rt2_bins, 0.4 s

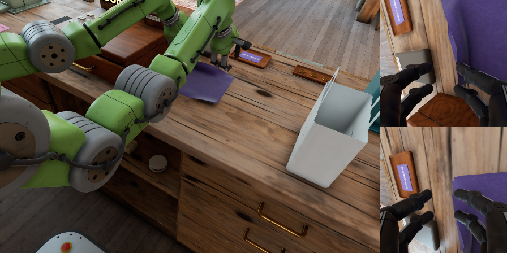R 787 -205 979, 54 -5 -84, -84 7 -54, 30, tips 18 -23 147, 18 23 146, -18 24 147, -18 -24 146. L 780 -53 977, 58 -13 -80, -78 18 -60, 32, tips 19 24 146, 18 -24 146, -18 -24 146, -18 24 147. Camera 51 -458 1414, 63 32 -71, 51 -86 7

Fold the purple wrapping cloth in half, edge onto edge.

0 129 128 135 129 127 128 175 128 128 128 128 128 128 128 128 128 128 128 128 129 128 136 128 128 128 176 128 128 128 128 128 128 128 128 128 128 128 128
